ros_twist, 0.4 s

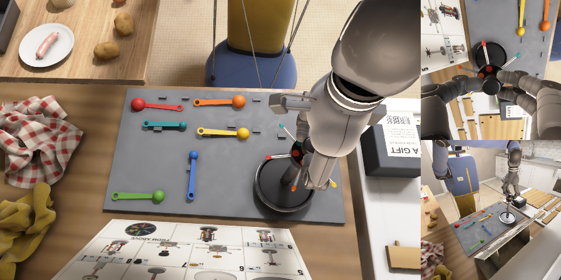R 844 154 1099, 0 1 -100, -100 -2 0, 21, tips 0 -24 158, 15 19 159, -15 21 159. Base. Camera 1040 48 1555, -37 -12 -92, -21 98 -5

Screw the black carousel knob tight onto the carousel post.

twist: {linear: {x: 0.002, y: -0.003, z: -0.001}, angular: {x: 0.00, y: -0.01, z: -1.90}}
gripper: {position: 0.006}
thumb: {thumb_x: 0.000, thumb_y: 0.000, thumb_z: 0.000}
index: {index_x: 0.000, index_y: 0.000, index_z: 0.000}
middle: {middle_x: 0.000, middle_y: 0.000, middle_z: 0.000}
cmd_vel: {linear: {x: 0.000, y: 0.000}, angular: {z: 0.000}}
